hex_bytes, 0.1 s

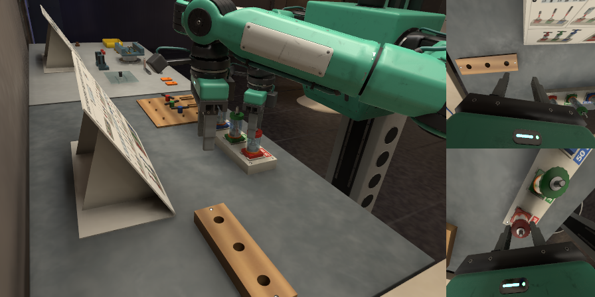R 110 355 766, 0 100 0, 37 0 93, 40. L -14 268 537, 0 100 0, -22 0 97, 49. Base. Camera 453, 3 48 88, 100 -7 0

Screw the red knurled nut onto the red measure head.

8008068017FF7FEAB2B8E8008008008008008008E0800800800
